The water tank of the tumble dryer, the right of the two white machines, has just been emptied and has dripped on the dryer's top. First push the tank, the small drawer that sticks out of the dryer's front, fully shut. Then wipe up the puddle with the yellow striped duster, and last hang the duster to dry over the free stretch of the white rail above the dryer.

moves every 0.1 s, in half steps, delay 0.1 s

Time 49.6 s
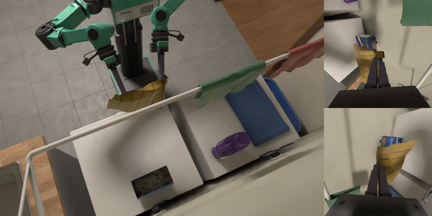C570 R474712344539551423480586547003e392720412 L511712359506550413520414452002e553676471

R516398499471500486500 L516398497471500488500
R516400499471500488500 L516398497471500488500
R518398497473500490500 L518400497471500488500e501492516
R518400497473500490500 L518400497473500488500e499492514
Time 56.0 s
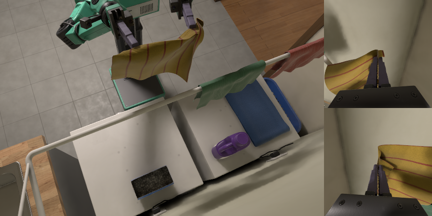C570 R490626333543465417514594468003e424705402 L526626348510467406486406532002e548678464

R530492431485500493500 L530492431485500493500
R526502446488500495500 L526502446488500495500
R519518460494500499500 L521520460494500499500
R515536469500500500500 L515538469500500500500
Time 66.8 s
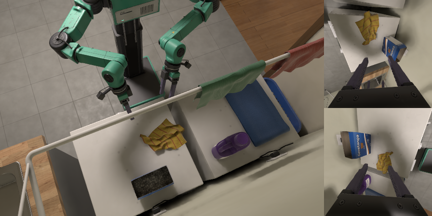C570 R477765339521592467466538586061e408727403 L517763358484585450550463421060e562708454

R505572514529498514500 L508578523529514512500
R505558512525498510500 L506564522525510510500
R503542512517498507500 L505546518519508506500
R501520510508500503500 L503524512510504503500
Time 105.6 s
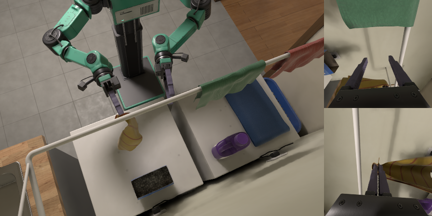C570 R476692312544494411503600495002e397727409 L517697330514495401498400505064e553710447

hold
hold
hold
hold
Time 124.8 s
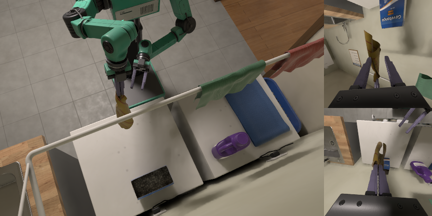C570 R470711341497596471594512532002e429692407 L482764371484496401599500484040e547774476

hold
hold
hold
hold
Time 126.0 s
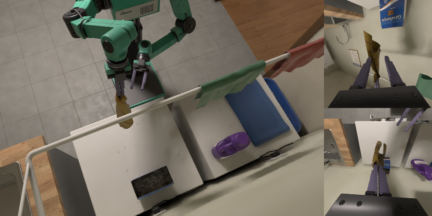C570 R470710341498596471594511531002e429692407 L482764370484496401599500484040e547774476

hold
hold
hold
hold
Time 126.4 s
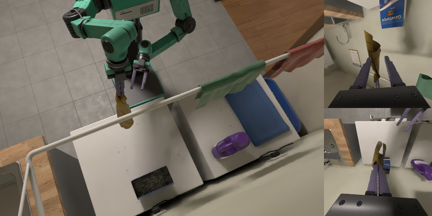C570 R470710341498596471594511531002e429692407 L482764370484496401599500484040e547774476

hold
hold
hold
hold
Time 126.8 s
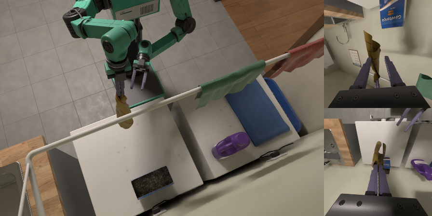C570 R470710341498596471594511531002e429692407 L482764370484496401599500484040e547774476

hold
hold
hold
hold
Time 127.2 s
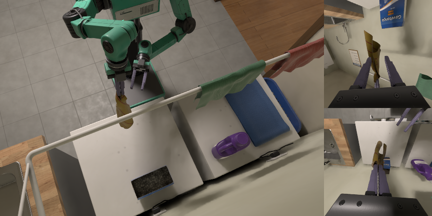C570 R470710341498596471594511531002e429692407 L482764370484496401599500484040e547774476

hold
hold
hold
hold
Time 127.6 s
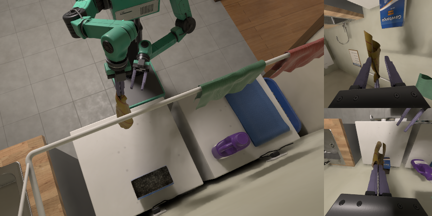C570 R470710341498596471594511531002e429692407 L482764370484496401599500484040e547774476

Le505494492
Le516480479
Le524470470
R500500504500502500500 Le523468468
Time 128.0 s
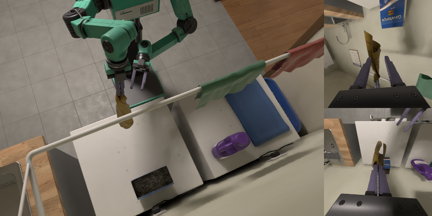C570 R470710341498596471594511531002e429692407 L482764370484496401599500484040e550770472

L500496500502498500500e515472469
R500498504500508498500 L493490491506494500500e494484470
R500496504500514496500 L487486483510490501500
R498498504498516494500 L486486481510490501500
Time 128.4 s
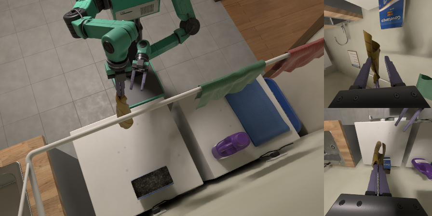C570 R471710341498596471596510525002e430692407 L481763368488500401599501488040e549767466

R498498504498518494500 L486486481510490499500
R498498504500520494500 L486484479510488499500
R500498504500520494500 L486484479510488499500
R502500504500520494500 L488484481510488499500
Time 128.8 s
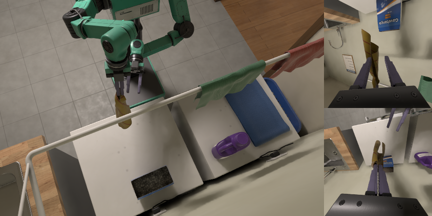C570 R470710341498596470599506511002e429692406 L478760363497507400600501497040e541767460

R502498504500520494500 L488484481510488499500
R500498506500520494500 L486484481510490501500
R500498506500520494500 L487484483510490501500
R500498506500520494500 L487484483510488499500
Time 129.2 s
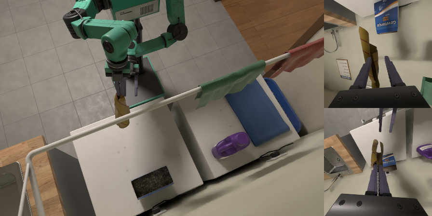C570 R470710341498596471600501496002e429692406 L475757358505515401600501505040e531764455

R500498504500520494500 L488484481508488499500e462476473
R500498504500518494500 L489484483508490501500e468470473
R502500504500518494500 L491486487508492501500e470474478
R502498506500520494500 L496492494
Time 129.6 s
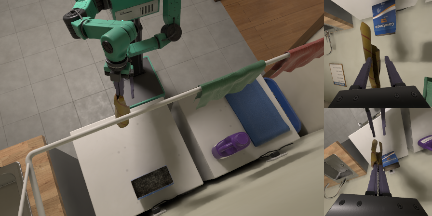C570 R470711341498596471598497481002e429692406 L472754353513522403599500513040e523759450

R502498506500520494500 L500496502502498500500
R502498506500514496500
R502498506498510498500
Re500494504
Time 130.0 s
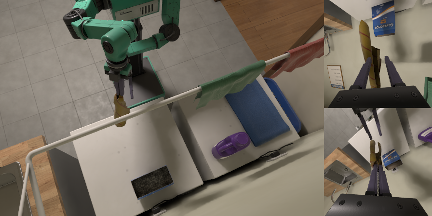C570 R470710341497596471595493470002e429692406 L472754353514523404599500514040e523759450

hold
R498496504500500498500
R500498504
hold
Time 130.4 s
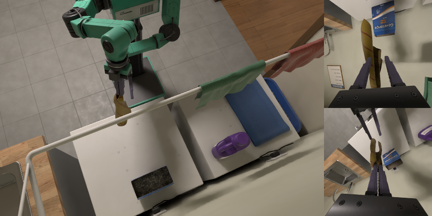C570 R470710341498596471595493470002e429691407 L472754353514523404599500514040e523759450

hold
hold
hold
hold
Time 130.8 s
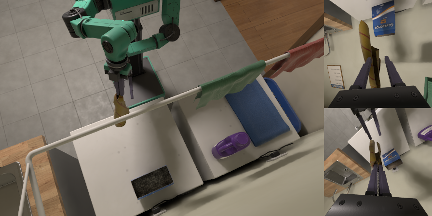C570 R470710341498596471595493470002e429691407 L472754353514522404599500514040e523759450

hold
hold
hold
hold
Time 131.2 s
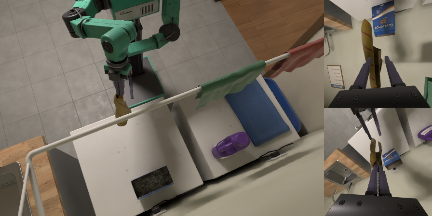C570 R470710341498596471595493470002e429692407 L472754353514523404599500514040e523759450

hold
hold
hold
hold
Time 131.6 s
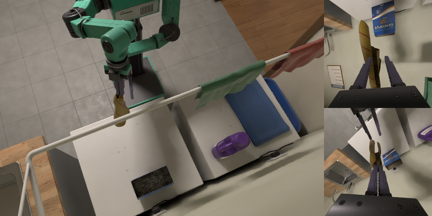C570 R470710341498596471595493470002e429691407 L472754353514523404599500514040e523759450

hold
hold
hold
hold
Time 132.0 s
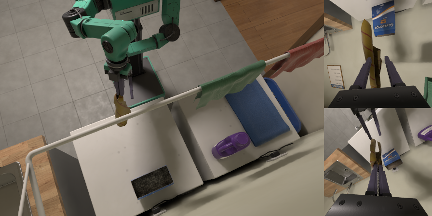C570 R470710341498596471595493470002e429691407 L472754353514522404599500514040e523759450

hold
hold
hold
hold
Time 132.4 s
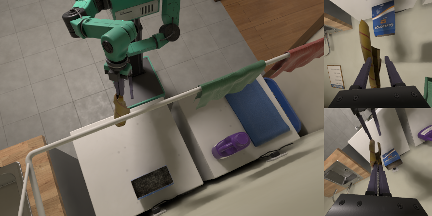C570 R470710341498596471595493470002e429691407 L472754353514523404599500514040e523759450

hold
hold
hold
hold
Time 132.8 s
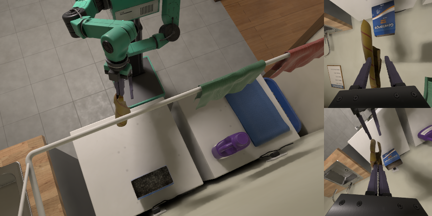C570 R470710341498596471595493470002e429691407 L472754353514523404599500514040e523759450

L507498493500500500496
L511498485498500500493
L512498481
L512498481500500500500
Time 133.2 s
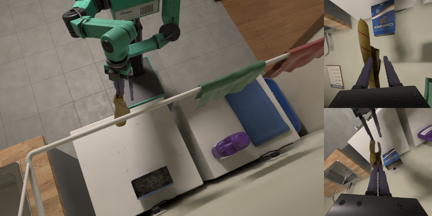C570 R470710341498596471595493470002e429692407 L473754350514522403599500514033e523758449

L510498479
L506500479
L504504480
L504504478
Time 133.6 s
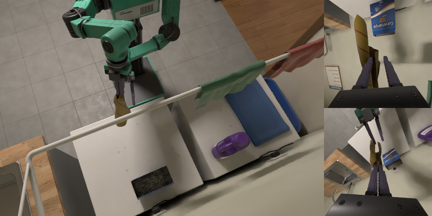C570 R470710341498596471595493470002e429692407 L475755344514522404599500514033e522756448

L506502477
L506504477
L504504478
L504504480
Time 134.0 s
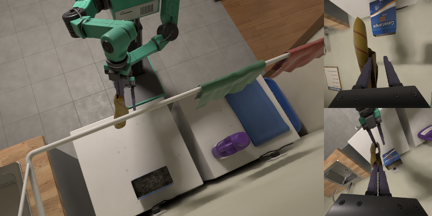C570 R470710341498596471595493470002e429691407 L476756338514522404599500514033e519754446

L503500490
L502498500
hold
L502498504500500500467
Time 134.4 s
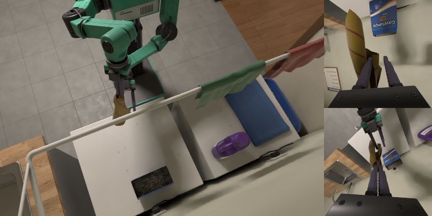C570 R470710341498596471595493470002e429691407 L476757336514522403599500514033e518753446

hold
hold
hold
hold
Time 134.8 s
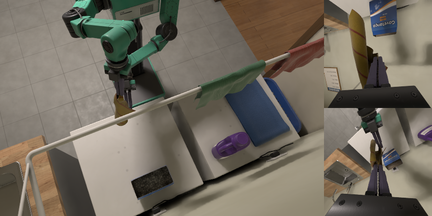C570 R470710341498596471595493470002e429691407 L476757336514522404599500514002e518753446

hold
hold
hold
hold
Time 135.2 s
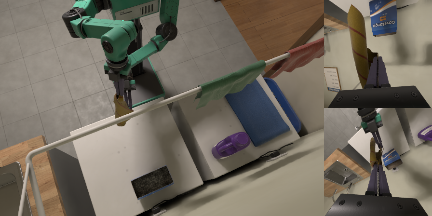C570 R470710341498596471595493470002e429691407 L476757336514522404599500514002e518753446

hold
hold
hold
hold
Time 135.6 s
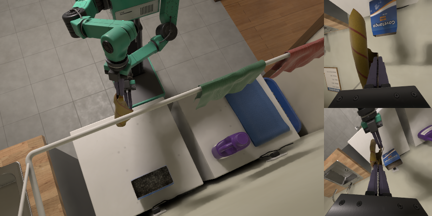C570 R470710341498596471595493470002e429691407 L476757336514522404599500514002e518753446

hold
hold
hold
hold
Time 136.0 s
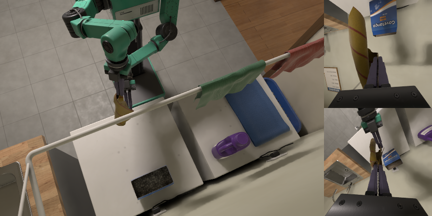C570 R470710341498596471595493470002e429691407 L476757336514522404599500514002e518753446

hold
hold
hold
hold
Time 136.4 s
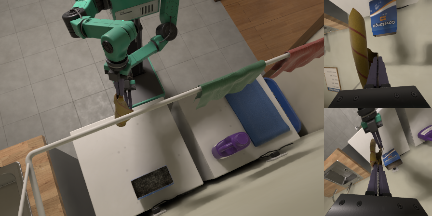C570 R470710341498596471595493470002e429691407 L476757336514522404599500514002e518753446

hold
R500496504497494506500 L509494507500502494500
R498496504493486511500 L515490511501504490500
R500494506489484511500 L521488512503504488500
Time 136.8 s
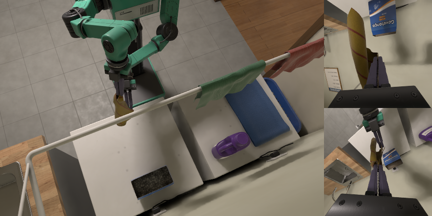C570 R470710341496595468597496475002e428692407 L477756337513522403599496513002e521754446

R498494504489484513500 L523486514503504486500e528494498
R498494504489482515500 L521486514501504484500
R498494502489480515500 L521486512501504484500
R498494502489478515500 L523484512502504482500
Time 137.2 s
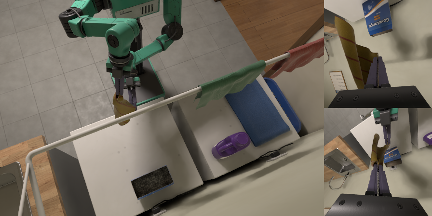C570 R470709341491591459599504488002e425692407 L482753339513522403598485509002e527753446

R498494502487478515500 L523482514504506482500
R500496504487478515500 L523482514502506482500
R500496504487478515500 L525482514502504482500
R500496504487476517500 L525480516502504482500
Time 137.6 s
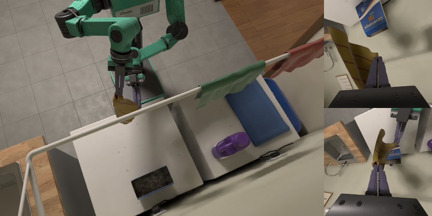C570 R469709340489585449599515504002e421693407 L487750341512523403595471505002e533752447

R498496502485476517500 L525480516502506480500
R500496502485476517500 L525480514504506480500
R500496502485474517500 L525478514504506480500
R500498504486474519500 L525476516502506480500
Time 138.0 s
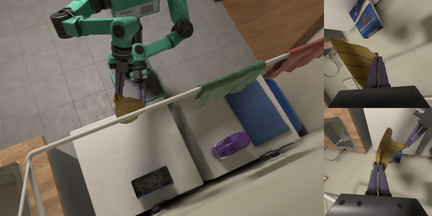C570 R469708340489578438593530520002e415694407 L492746344511524404590456499002e540750447

R502498504486474519500 L525478516502506480500e532480501
R502498504486474519500 L525476516502506478500
R502498502485474517500 L525476516504506478500
R502500502485474517500 L525476516504506480500
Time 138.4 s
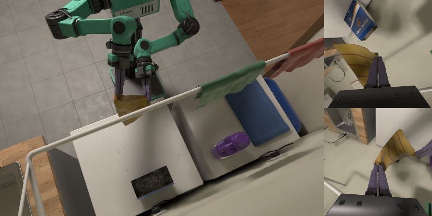C570 R469708340492569428583545534002e410697408 L498741347510525404582442494002e547746448

R502500504486472519500e475506508 L523476514504506480500
R502500504484472519500 L523474514502506478500
R504498504484474519500 L523474516502506478500
R504500504486474519500 L523472516504506478500
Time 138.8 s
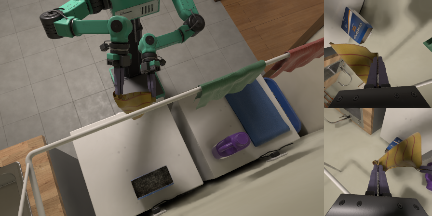C570 R469709340498559419567561543002e404699410 L502736350510525404571430489002e553742450

R504500504486474519500 L523472514504504478500
R504502502485474517500 L523474514502504480500
R504502502485474517500 L521474514502506480500
R504502504483474517500 L519474514504506480500
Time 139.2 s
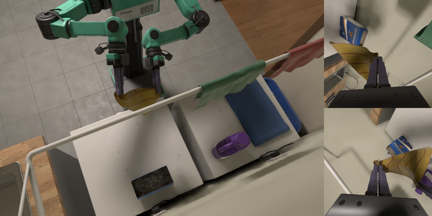C570 R470709340508550414548574547002e398702412 L507731352510526404558420484002e557738451

R504502506485474517500 L519472514504506480500
R506502503486476519500 L519474512502506480500
R506502503485476517500 L519474512502506480500
R508502503485476517500 L517474513502506480500
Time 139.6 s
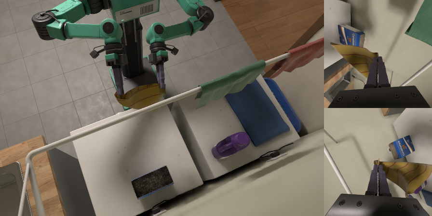C570 R471710340518542411529584545002e393707414 L511725354510527404544413480002e561733453

R506502503487476517500 L517474513504506482500
R506504503487478515500 L515474513502504482500e515474509
R506504505487478515500 L515476513502504482500e515470509
R506502505487478515500 L513476511503504484500e511480507
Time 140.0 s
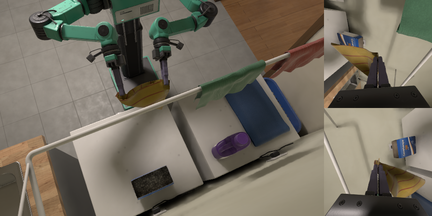C570 R473711340529536411511591540002e388710417 L515720356510528405530408476002e565727455

R508502505487480515500 L513476511503504484500e509484507
R508502503489480513500 L513478511503504484500
R508504503489482513500 L513480511503504486500
R506504505489482511500 L511480509503504486500
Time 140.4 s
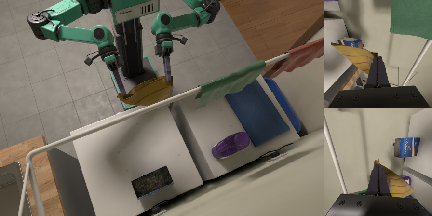C570 R474713340538532413495594533002e385712419 L517716358511529405519405473002e567724456

R506502505491484511500 L509480507501504488500
L505488508501502492500
R502498504498498502500 L502494506
hold
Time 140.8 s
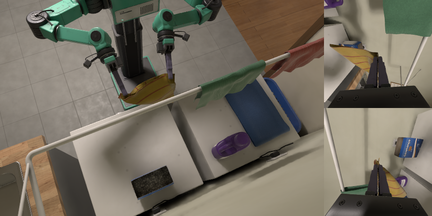C570 R475713340543530415488595528002e384714420 L518713359511530405512405472002e567721457

hold
hold
hold
hold
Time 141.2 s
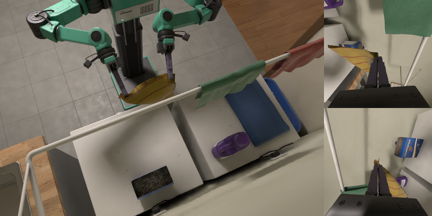C570 R475713340543530415488595528002e384714420 L518713359511530405512405472002e567721457

hold
hold
R498512504510500505500 L498510504508502503500
R496526504521500508500 L499522506519502508500
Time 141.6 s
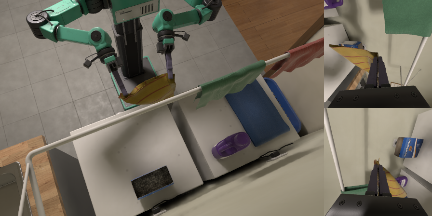C570 R475714340543534416487594531002e384713420 L518714359510532406513406469002e567721457

R494536504527500512500 L499530506527500512500
R495540506531500513500 L495534508533500511500
R493542509533500515500 L495536510535500511500
R493542511533500515500 L495536510533500513500
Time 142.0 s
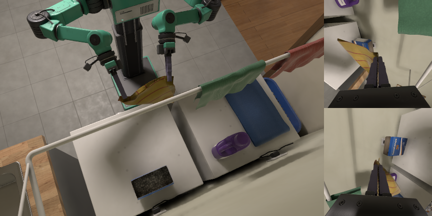C570 R473723341538555426479583551002e387710418 L517722360506553416521417449002e565719455

R493542511533500515500e523476486 L495536510533500513500
R493542511533500515500e525476486 L495534510533500513500
R493540511533500513500e527480484 L495534512535500513500e483486485
R493540511533500513500 L493532513533502513500
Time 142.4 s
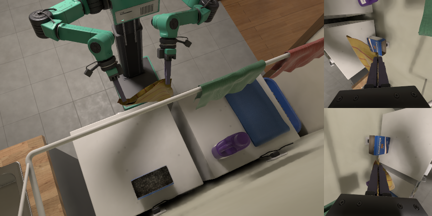C570 R472733342532576443471565570002e391706415 L516730361500573432528435430002e561718452

R493540511533500515500 L493534513533502511500
R493540513533500515500 L495534512533500511500
R493538513533500515500 L495532512533500513500
R491538513533500513500 L495532512533500513500
